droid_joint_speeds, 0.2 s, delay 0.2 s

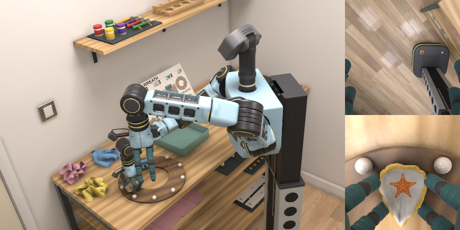R joints 49 5 -45 50 35 -88 81, 567 -105 41, 0 0 -100, 62 -79 0, 45, tips 19 -30 131, 19 31 131, -19 24 130, -19 -23 130. L joints -17 141 28 76 -43 102 -78, 452 358 524, 0 0 -100, 0 -100 0, 112, tips 19 66 131, 19 -66 131, -19 -66 131, -19 66 131. Torso joints 772. Base. Camera 377 1269 1242, -2 -85 -53, -99 9 -10

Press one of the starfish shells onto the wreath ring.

[0.02, -0.04, 0.00, -0.11, -0.01, 0.06, -0.03, 0.73, 0.000, 0.000, 0.000, 0.000, 0.000, 0.000, 0.000, 0.000, 0.000, 0.000, 0.000, 0.000, -0.01, 0.00, 0.00, -0.01, 0.00, 0.00, 0.00, 0.00, 0.000, 0.000, 0.000, 0.000, 0.000, 0.000, 0.000, 0.000, 0.000, 0.000, 0.000, 0.000, 0.000, 0.000, 0.000, 0.00]
